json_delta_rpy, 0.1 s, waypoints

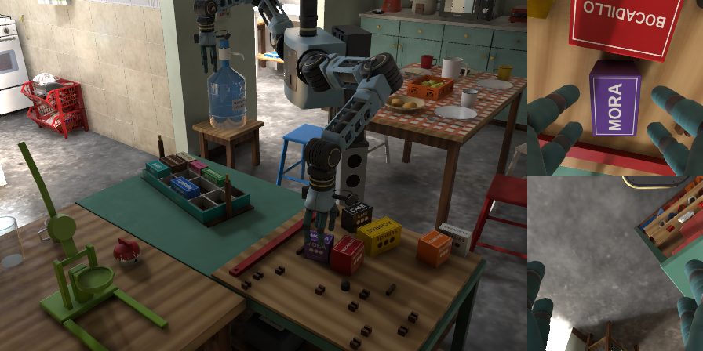R 385 -260 305, 0 0 -100, 0 100 0, 112, tips 19 -66 131, 19 66 131, -19 66 131, -19 -66 131. L 192 674 87, 0 0 -100, 58 82 0, 58, tips 18 38 131, 19 -37 131, -19 -38 131, -19 37 131. Base. Camera 505 1680 779, -15 -88 -45, -98 18 -2

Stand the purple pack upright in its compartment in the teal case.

{"right": {"position": {"x": -0.1, "y": -0.6, "z": -0.1}, "rotation": {"roll": 0.0, "pitch": -0.1, "yaw": 0.0}}, "left": {"position": {"x": -0.6, "y": -0.4, "z": -20.1}, "rotation": {"roll": 0.1, "pitch": 0.0, "yaw": 0.0}, "grip": 0.54, "thumb": {"thumb_x": 0.0, "thumb_y": 0.8, "thumb_z": 0.3}, "index": {"index_x": 0.0, "index_y": -1.1, "index_z": 0.0}, "middle": {"middle_x": 0.0, "middle_y": -0.8, "middle_z": 0.3}, "ring": {"ring_x": 0.0, "ring_y": 1.1, "ring_z": 0.0}}}
